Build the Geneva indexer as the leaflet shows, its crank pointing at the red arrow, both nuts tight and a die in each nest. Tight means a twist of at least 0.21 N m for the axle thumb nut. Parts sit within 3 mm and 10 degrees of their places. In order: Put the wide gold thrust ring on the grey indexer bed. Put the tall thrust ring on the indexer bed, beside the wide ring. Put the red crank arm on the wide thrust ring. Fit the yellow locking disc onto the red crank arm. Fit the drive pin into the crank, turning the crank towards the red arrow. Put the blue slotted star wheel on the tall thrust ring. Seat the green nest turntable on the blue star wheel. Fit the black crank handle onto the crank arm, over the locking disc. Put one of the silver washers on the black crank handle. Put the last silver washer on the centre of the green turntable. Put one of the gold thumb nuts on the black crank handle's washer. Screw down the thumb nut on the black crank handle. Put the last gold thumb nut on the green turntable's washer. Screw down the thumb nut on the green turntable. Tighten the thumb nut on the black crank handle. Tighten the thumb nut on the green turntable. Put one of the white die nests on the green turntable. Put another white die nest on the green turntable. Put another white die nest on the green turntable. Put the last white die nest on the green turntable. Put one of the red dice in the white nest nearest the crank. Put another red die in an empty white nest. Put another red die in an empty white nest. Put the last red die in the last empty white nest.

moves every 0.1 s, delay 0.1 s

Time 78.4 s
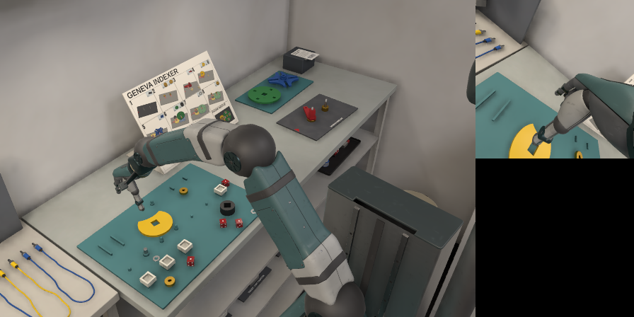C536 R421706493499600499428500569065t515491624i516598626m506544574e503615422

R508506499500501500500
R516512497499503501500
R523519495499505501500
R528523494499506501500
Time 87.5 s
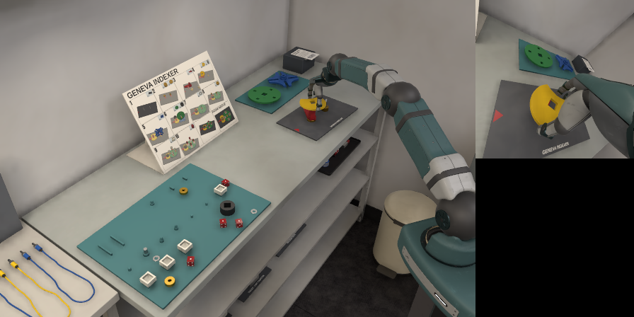C536 R573710631495600499480500598049t515505625i515593626m506545563e609644519

hold
R500501500
hold
hold
hold
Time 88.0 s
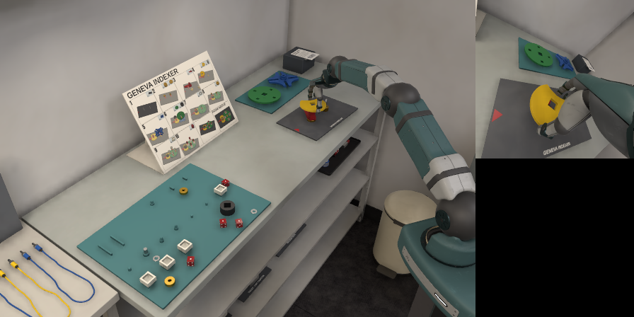C536 R573711631495600499480500598049t515505625i515593626m506545563e609645520

R500500499500499499500t502516500
R500502499499499499500
R499506499
R499509500
R500508500
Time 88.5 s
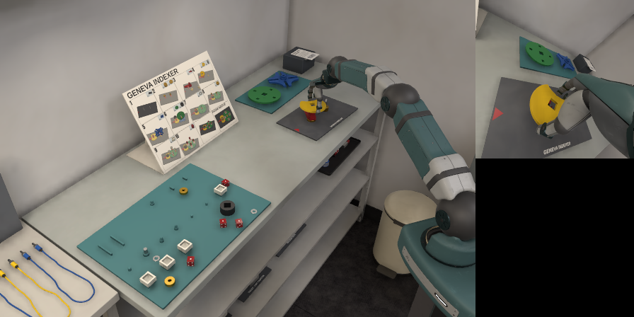C536 R573712631496600498479501598049t516505625i515593626m506545563e609646520

R501505500
R500504500
R500505500
R500504500
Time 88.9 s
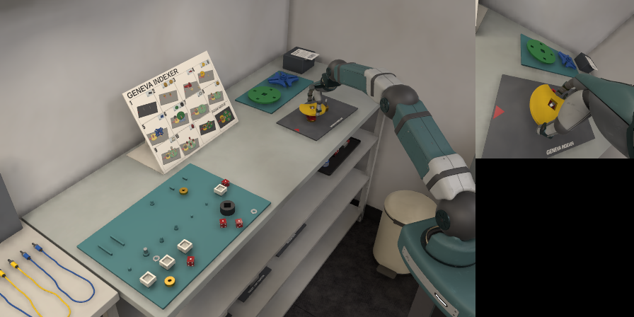C536 R573715631496600498479501598049t516505625i515593626m506545563e609647521

hold
hold
hold
hold
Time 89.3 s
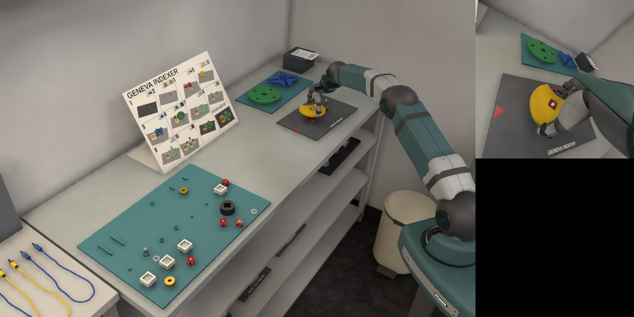C536 R573717631496600498479501598049t516505625i515593626m506545563e609647521

R500507499
R500515499
R500518500
R500514500
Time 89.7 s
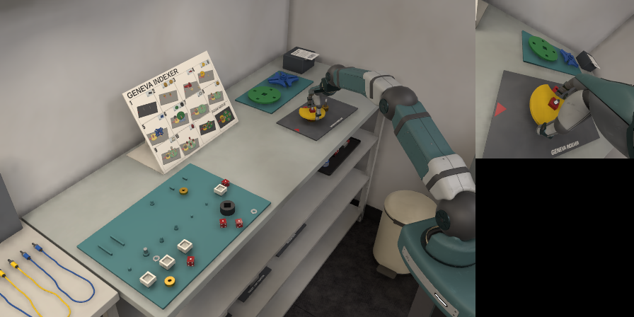C536 R573721631496600498479501598049t516505625i515593626m506545563e608648521

R500508500
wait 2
Rt500512500i500487501
Rt500504500i500496500
Rt500499500i500501500
Rt500497500i500503500
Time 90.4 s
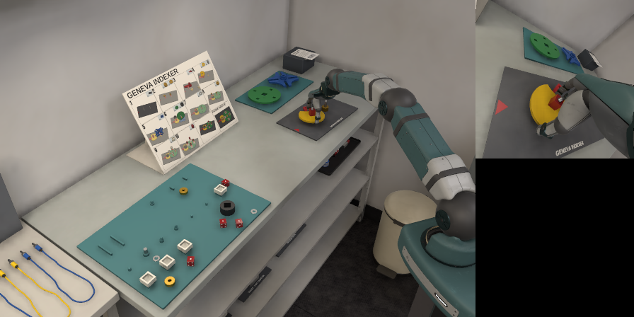C536 R573723631496600498479501598050t516504625i515593626m506545563e608650522

Rt500495500i500505500
Rt500491500i500506500m500499505
Rt500493500i500506499m500498507
Ri500504499m500498508
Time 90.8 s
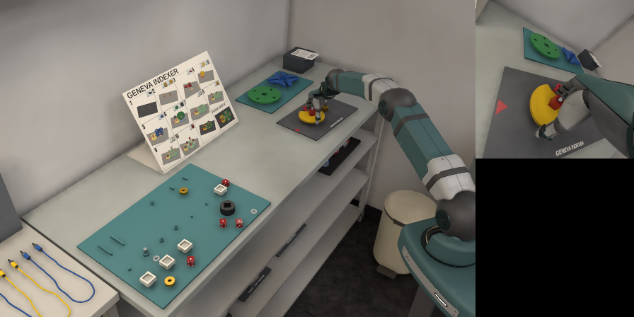C536 R573724631496600498479501598059t515498625i515599625m506544564e608650522

R500499500i500501500m500500506
R500493500i500498501m500501504
R500486500i500496501m500501503
R500476499
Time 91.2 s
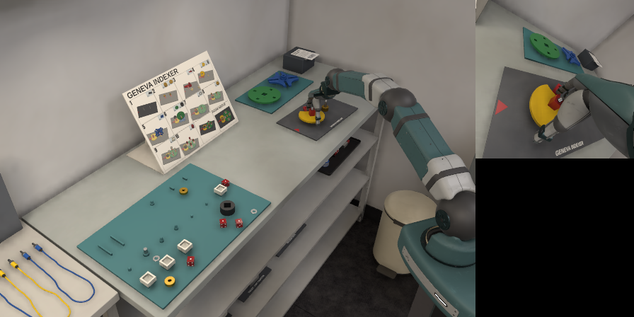C536 R573723631496600498479501598064t515494625i515602625m506543572e608649522

R501469499
R503466500
R506468502
R511478503500501500500
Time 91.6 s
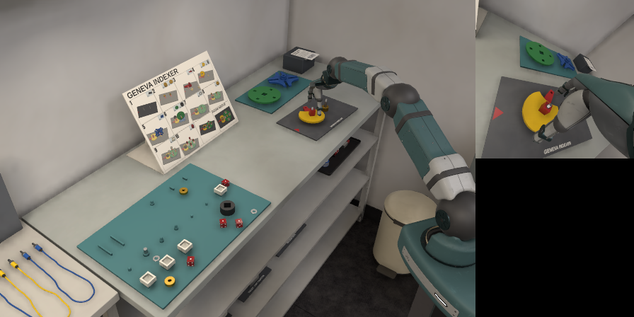C536 R574711631496600499479501598062t515494625i515599626m506543574e609645520

R514488503500502500500
R512496502
R508499501500501500500
hold
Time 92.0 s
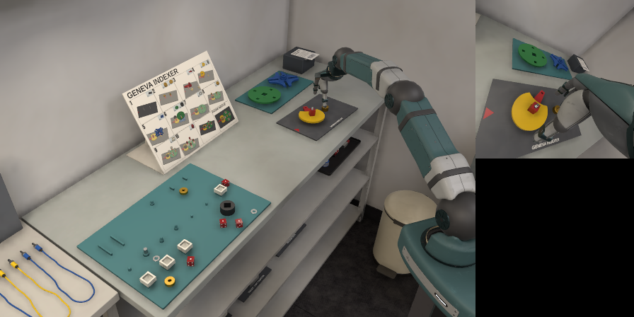C536 R578704632496600499481500598062t515494625i515599626m506543574e611643519

hold
hold
R500500501
hold
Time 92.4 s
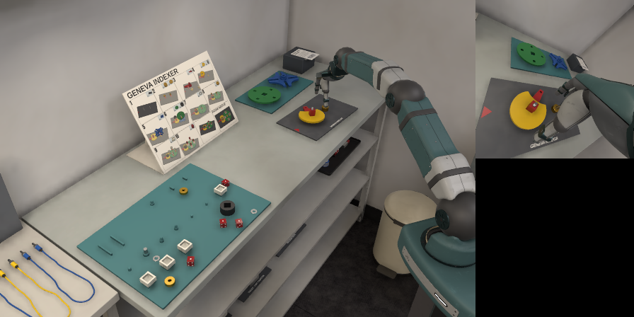C536 R579704632496600499482500598062t515494625i515599626m506543574e611643519

R500500500
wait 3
Ri500501500
Rt500498499i500503499
Rt500495499i500505499
Rt500494499i500505499
Ri500504499
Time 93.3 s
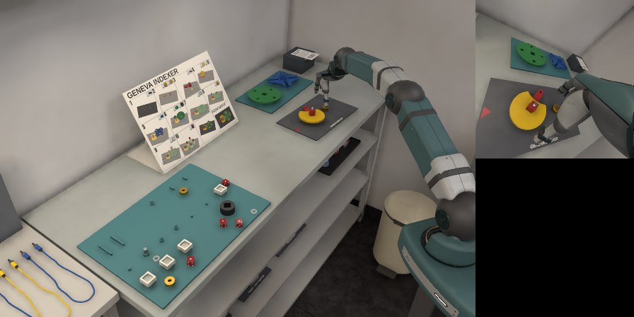C536 R579704632496600499482500598068t515491624i515603625m506543574e611643520

hold
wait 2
R492501490t500510501i500494501
R483502479500498501500t500516500i500489501
R474502468500497501500t500515498i500486501
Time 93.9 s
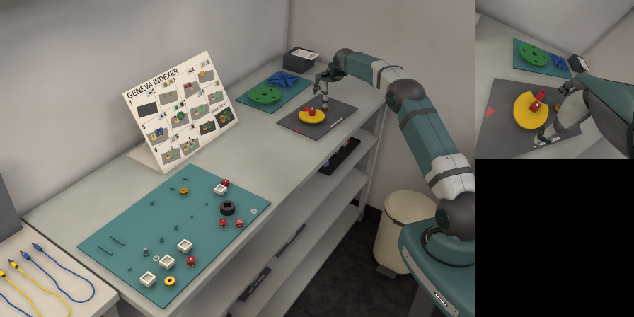C536 R577705630495600499481501598064t516494624i515601625m506543574e611641519

R468503461500496502500t500511493i500487493
R465504458500496502500t500512485i500487486
R463503457499496502500t500510485i501488483
R463504457499495502500t501511489i501490489
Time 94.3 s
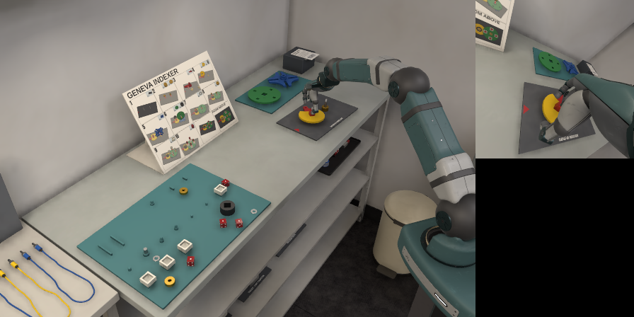C536 R564706614493600499475499597035t516512614i515582615m506543574e607629509

R463504457499495502500t501510496i502490496
R463504457499495502500i501493499
R463504457499495502500t500503500i500495500
R462504457499494502500i500495500
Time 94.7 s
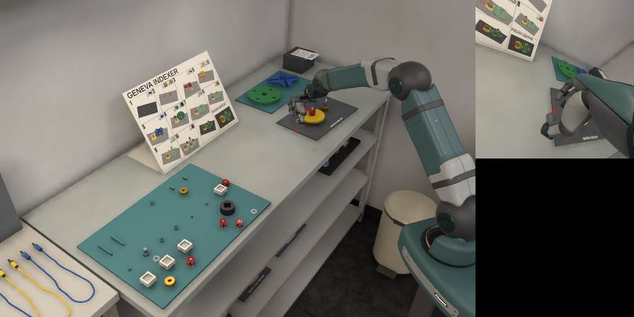C536 R549708596490599497468499595019t517523607i517571608m506543574e603620500

R462504457499494502500
R463504457499494502500t500503500
R463505457499494502500t501504500
R463504457499493502500t500500499i500499499
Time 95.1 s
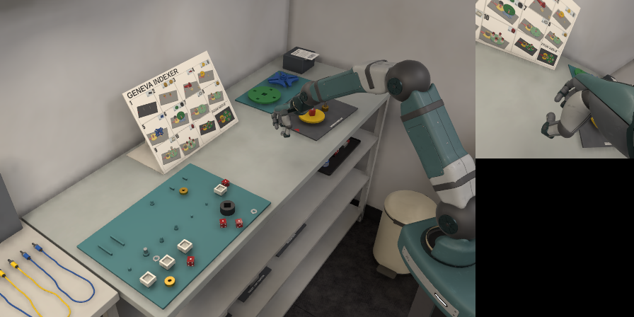C536 R533710578487599495460499592016t517524607i517567608m506543574e599616492

R463504456499493502500t500502498i500496498m500500498
R462504456499494502500t500500499i500499499m499500500
R462504456498493502500t500503499i500498499m500500499
R462504456499493502500t500501501i499502501m500500501
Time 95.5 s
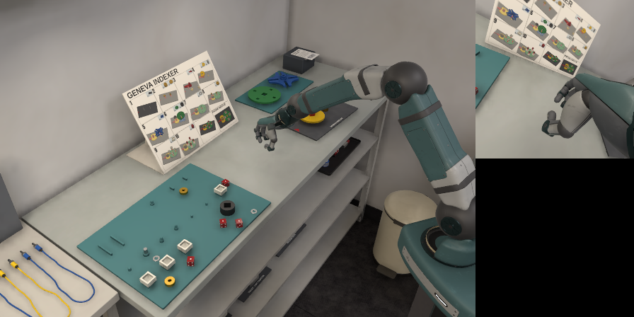C536 R518712560485599493451499587013t517526606i518565607m506543573e594614486

R463504456499493502500
R463505456498493502500
R462504456498493502500
R462504456498493502500
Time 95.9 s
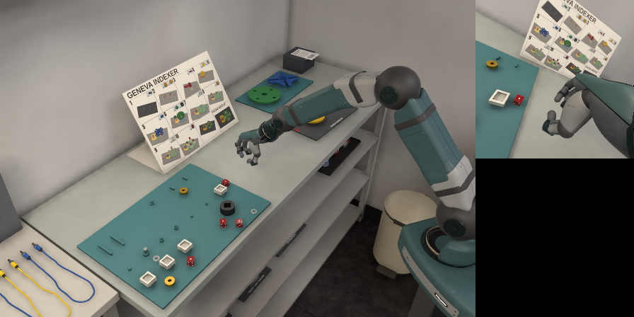C536 R502713542483598489442499581013t517527606i517566608m506543574e588614480

R463504456498493502500
R463504456498493502500
R463504457499493503500
R463504456498493503500
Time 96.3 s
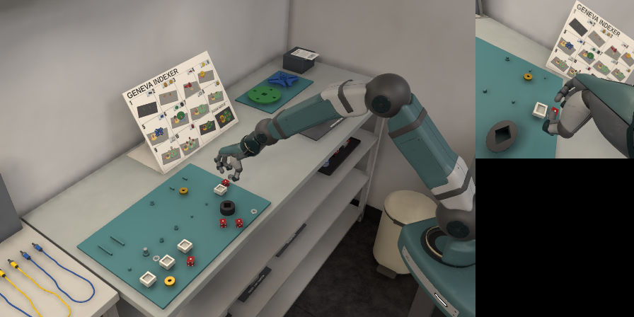C536 R487715524482597485434499575013t517527606i517566608m506543574e582616475

R464504456498494502500
R464504456498494502500
R463504456498494502500
R463505456498494502500
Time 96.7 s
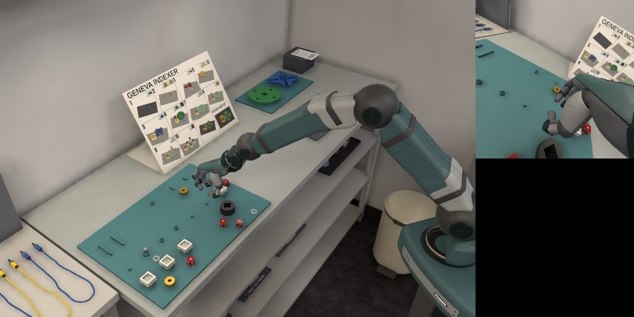C536 R472717506481596481427499569013t517527606i517566608m506543574e575620470

R464505457498494502500
R464504457498494502500
R464504456498495502500
R464504456498495501500
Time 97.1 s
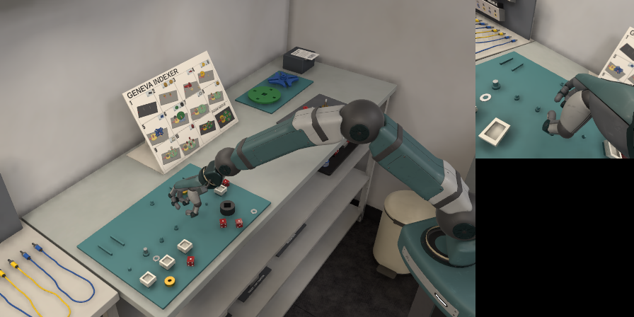C536 R456719488481595476422499562013t517527606i517566608m506543574e566626465

R464504457498495501500
R464504457498495502500
R466505459498496502500
R474507468498497501500
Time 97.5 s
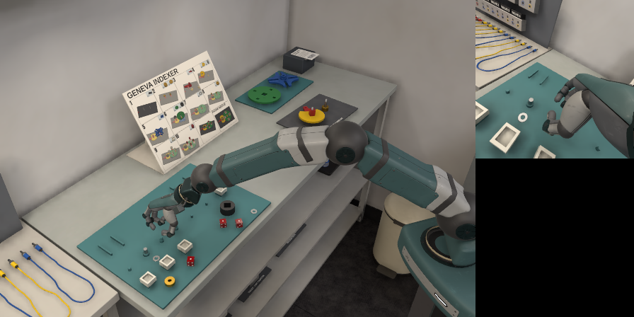C536 R441721470481594472417500556013t517527606i517566608m506543574e558636458

R483509479
R492507490499499501500
R497505496
R500502500
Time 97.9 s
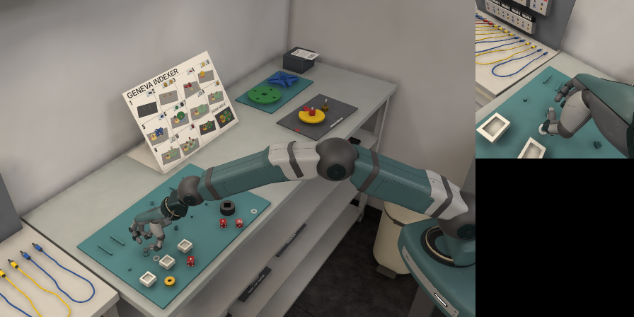C536 R435724463482594470416501554013t517527606i517566608m506543574e553645455

hold
hold
R500500500
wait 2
R500505500
R499510500
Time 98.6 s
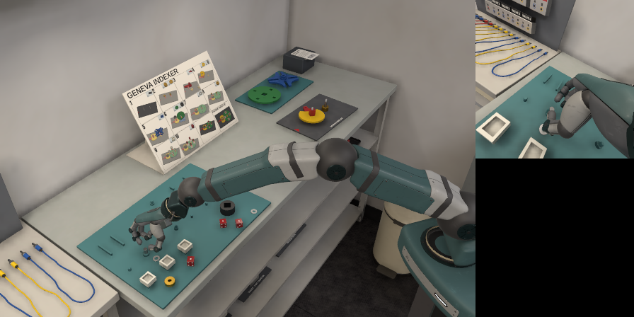C536 R434724463481594470416500554013t517527606i517566608m506543574e552645455

R499512500
R500510500
R500506500
R500504500
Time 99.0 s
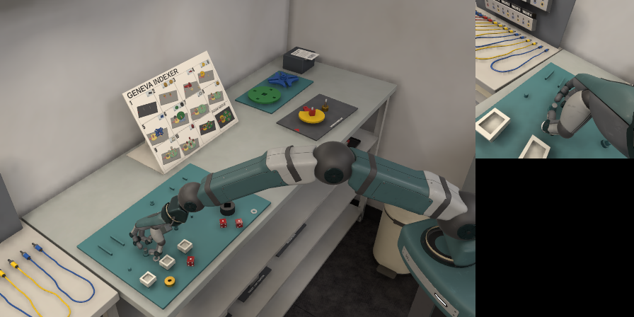C536 R434729463481594470416500554013t517527606i517566608m506543574e551647455

hold
hold
Rt501505500i501495500
hold
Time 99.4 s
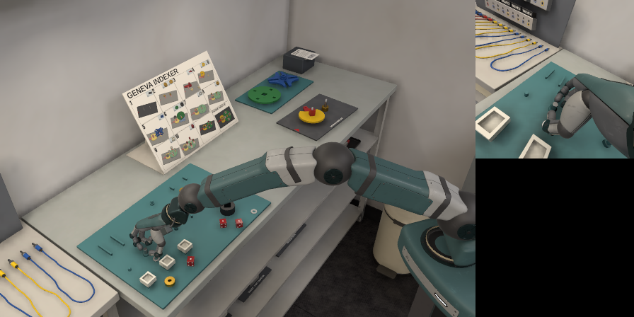C536 R434730463481594470416500554013t517527606i517566608m506543574e551648455

Ri501495500
R500500500t500502500i500495500
Ri500495500
Rt500502500i500495500
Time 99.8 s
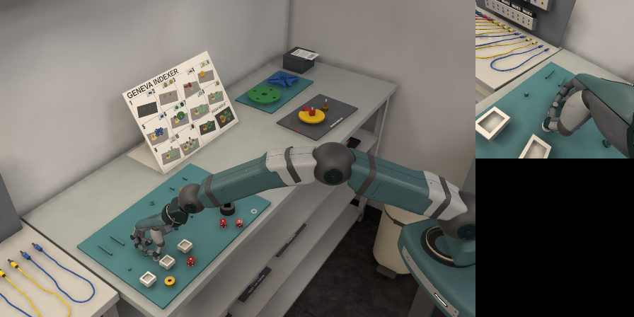C536 R434730463481594470416500554004t518532607i518560608m506543574e551648455

Rt500503500i501495500
Rt500504500i500500499
Rt500500499i500498499
Rt501502498i501496498m500500497
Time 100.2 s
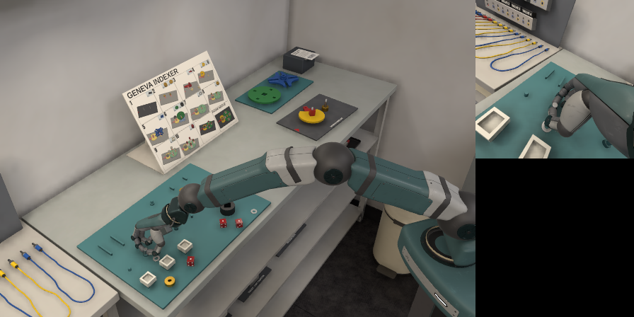C536 R434730463481594470416500554001t518535607i518558608m506543574e551648455

hold
Ri501495498m500500497
Rm500500497
Rm500500497
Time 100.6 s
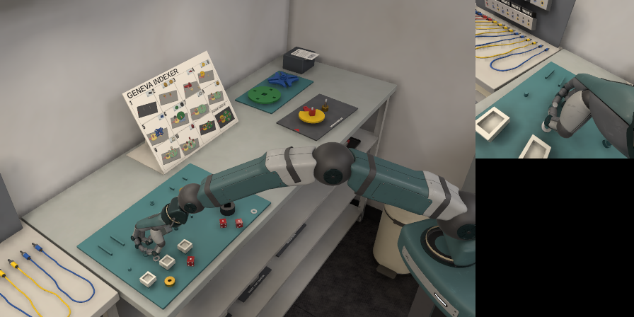C536 R434730463481594470416500554001t518534606i519557608m506543571e551648455

Rm500500497
Rm500500497
R501494499
R502488502500501500500t500502499m500501497
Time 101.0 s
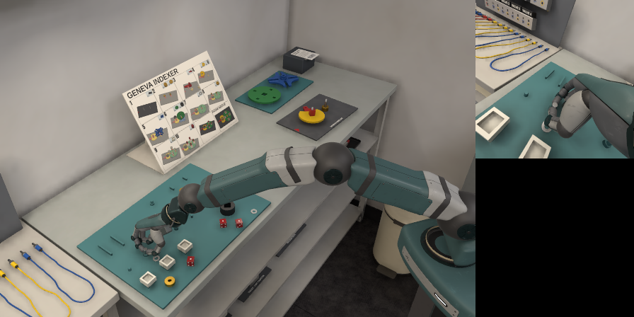C536 R434730463481594470416500554001t518534606i519557608m506544567e551648455

R511483515500503500500
R521482531500505500500t500503499i501495498
R527485540500506500500
R529489543500507500500
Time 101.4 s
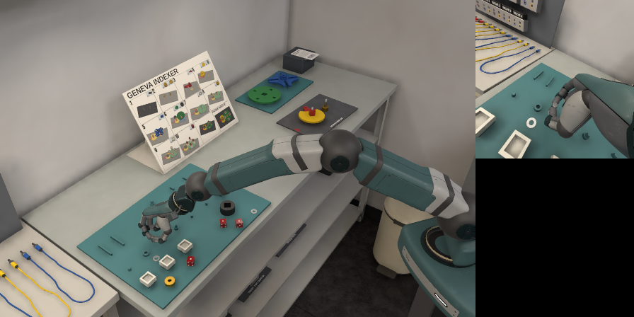C536 R440723471480593471419500558001t518534606i519556608m506545564e555641457

R529491544500508500500
R529491545500508499500
R530491546500508499500
R530491545500508499500
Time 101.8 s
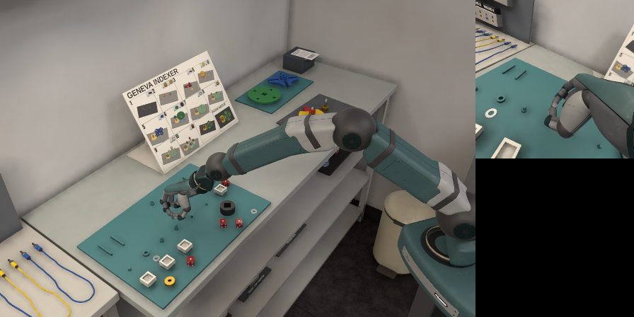C536 R451719487476593473425500566001t518534606i519556608m506545564e562631464

R530491545500508500500
R530491545500508500500
R530490546500508499500
R530490546500508499500
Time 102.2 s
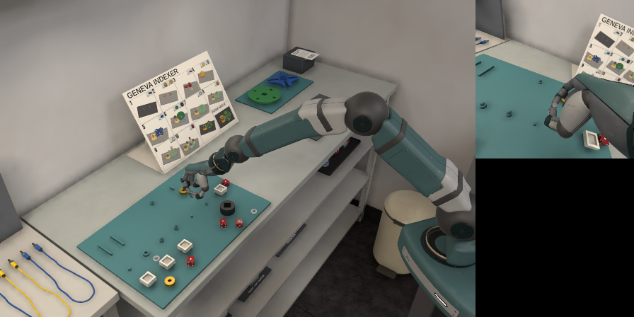C536 R465715508473593476435500576001t518534606i519556608m506545564e570624470

R530491546500508500500
R530491545500509500500
R531491545500509499500
R530491544500508499500
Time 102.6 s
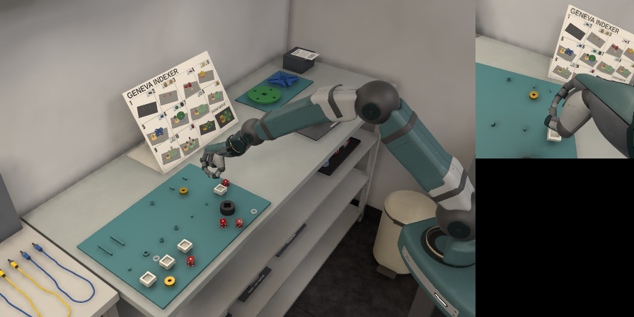C536 R477711527470593480445501583001t518534606i519556608m506545564e577620475

R524493537500507500500
R518495527500505500500
R512497518500503500500
R507498511500502500500
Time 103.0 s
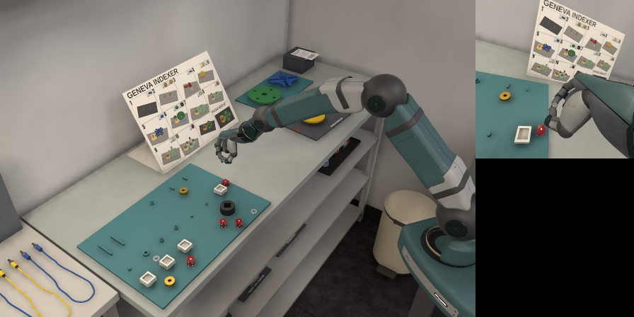C536 R486709540469593482453501588001t518534606i519556608m506545564e582619480

R504499505
hold
hold
hold
R500500501
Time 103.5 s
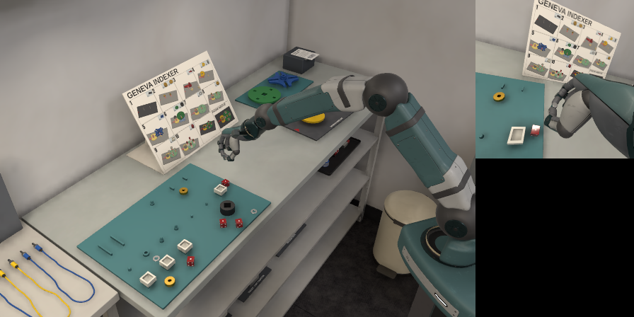C536 R488708542469593483454501589001t518534606i519556608m506545564e582618480

B503500495
B508500485
B514500473
R500500501 B519499462
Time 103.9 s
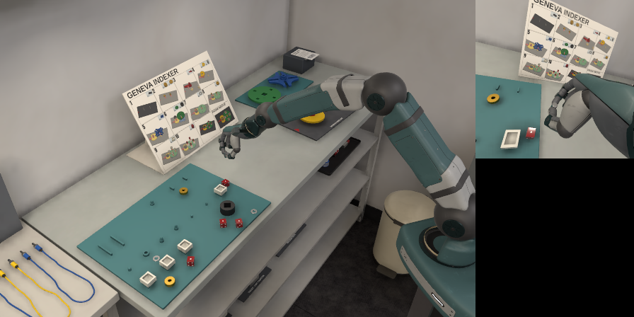C536 R488708546468593484456501590001t518534606i519556608m506545564e582618481

R501500501500500500500 B524499451
R500500501 B529499443
B533498436
R500500501 B536498428
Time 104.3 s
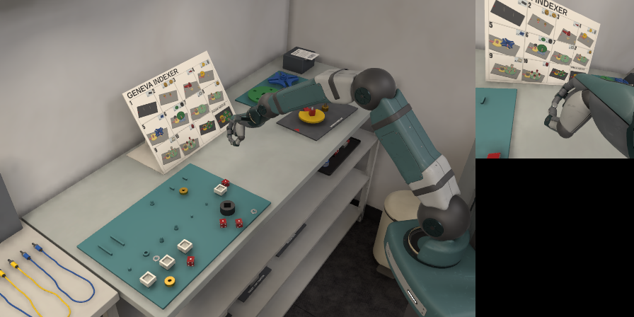C536 R494708566466593489470501595001t518534606i519556608m506545564e577618487

B538497424
B540497421
B541497419
B541497421
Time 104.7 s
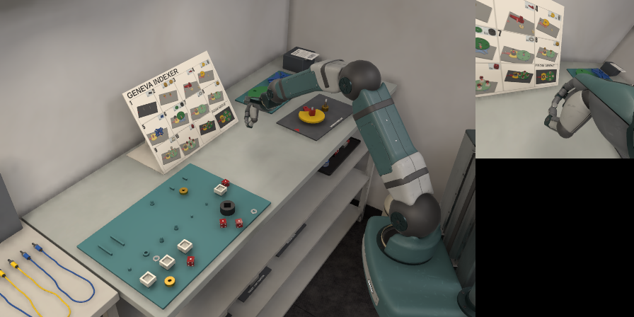C536 R509708594465594497493501600001t518534606i519556608m506545564e572618498

B540497422
B539497425
B536498431
B532498437
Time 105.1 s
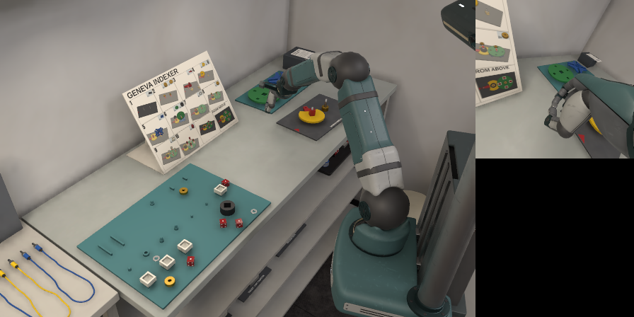C536 R529708618465594505516501599001t518534606i519556608m506545564e568618510

B528498444
B524498453
R500500500 B519499464
R499500499 B513499476
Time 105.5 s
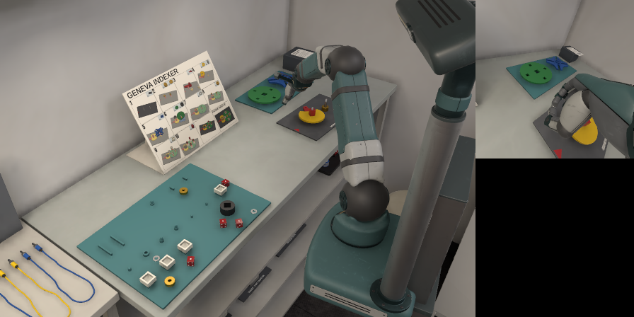C536 R545708632466594510531501595001t518534606i519556608m506545564e567618520

R500499499 B507499486
R499499499
hold
hold
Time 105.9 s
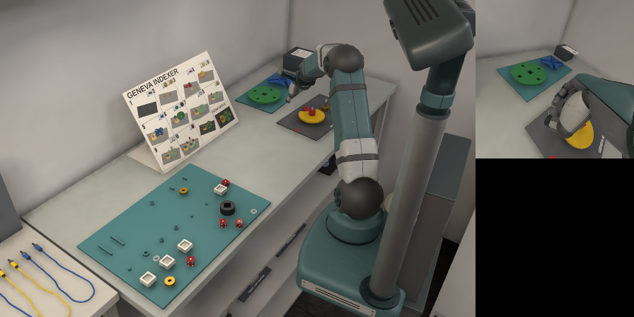C536 R548708634466593511534501594001t518534606i519556608m506545564e567618522

hold
R508505507500502500500 B500500500
R518510515500503500500
R528516524500505500500
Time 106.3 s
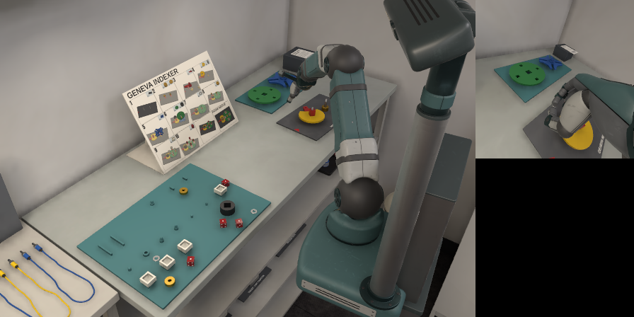C536 R551709636466593512536501593001t518534606i519556608m506545564e567619523

R535519530500506500500
R537521532500507500500
R535522529500506500500
R524521519500504500500
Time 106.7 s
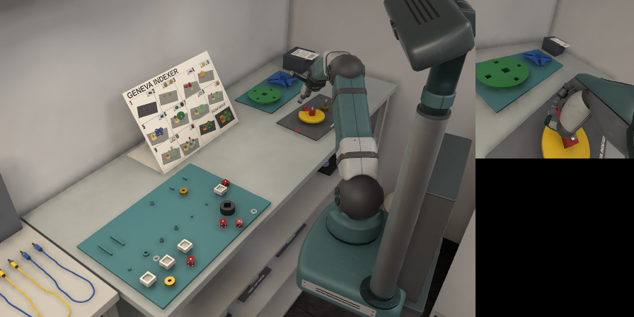C536 R564717648467593514543502590001t518534606i519556608m506545564e572629532

R512518508
R505512502501501500500
R502507500
R501503500
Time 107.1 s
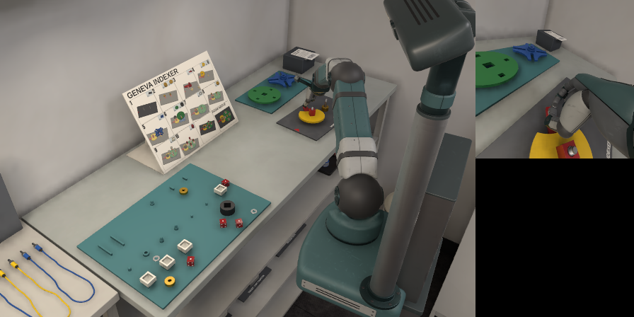C536 R569724652467593515545502589001t518534606i519556608m506545564e574637537

hold
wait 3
R499500500
R498502501
R498504501
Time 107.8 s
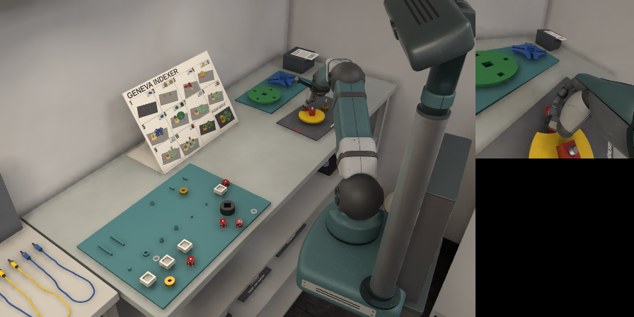C536 R569725652467593515546502589001t518534606i519556608m506545564e574637537

R499506500
hold
hold
hold
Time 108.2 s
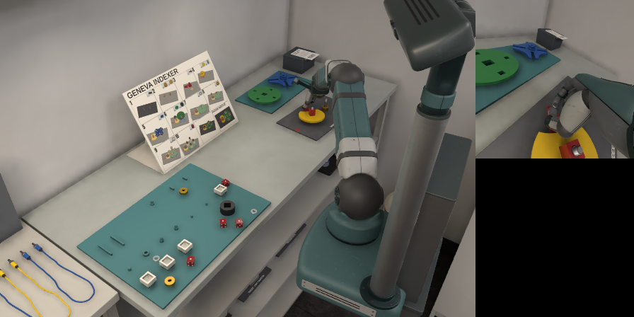C536 R569726652467593515545502589001t518534606i519556608m506545564e574638538

hold
hold
R500499500
R500497500
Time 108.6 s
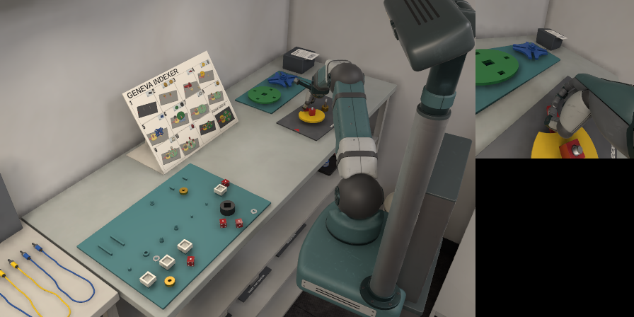C536 R569726652467593515545502589001t518534606i519556608m506545564e574638538

R500497500
hold
hold
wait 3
R500500501
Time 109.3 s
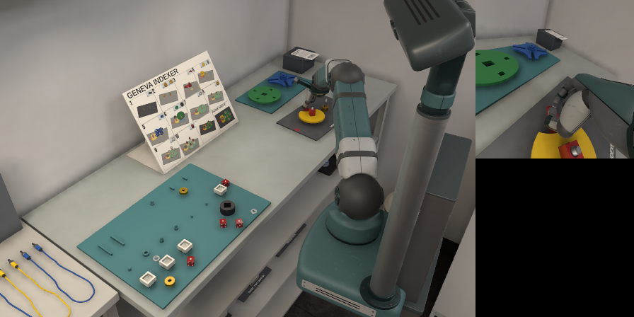C536 R569725652467593515545502589001t518534606i519556608m506545564e574638538

R500501501
R500502500
hold
hold
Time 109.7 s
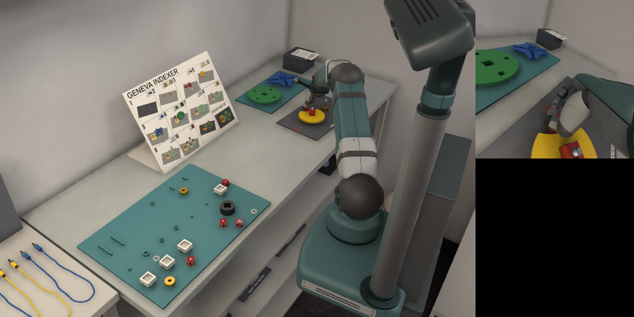C536 R569726652467593515545502589001t518534606i519556608m506545564e574638538

hold
hold
R500500499
hold
R501500500
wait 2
R500500501
R499500501
